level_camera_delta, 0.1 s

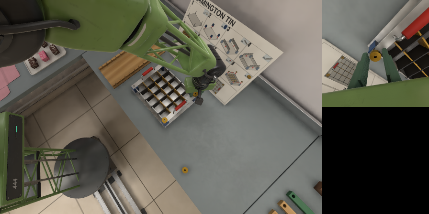R 113 639 267, 0 100 1, -99 0 -13, 31. Base. Camera 1556, -7 95 31, 100 7 0

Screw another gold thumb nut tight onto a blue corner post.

R500500500500459500500 B500500500
